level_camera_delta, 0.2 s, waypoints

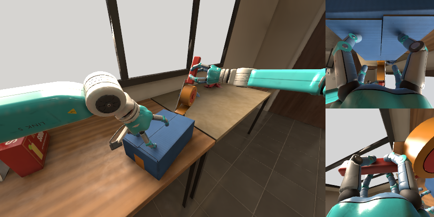R 151 122 557, -83 4 55, -51 35 -79, 25, tips 0 -19 122, 21 0 122, 0 19 122, -21 0 122. L -40 258 298, 35 82 45, -91 40 -3, 100, tips 0 57 123, 57 0 123, 0 -56 123, -56 0 123. Base. Head -16 30. Camera 398, 0 50 87, 100 0 0

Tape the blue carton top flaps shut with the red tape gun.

R498500499497499502485t501526485i460501466m503460466r537501471 L499506500500500500501t500500499i502500500m500500500r500500500 B500500500
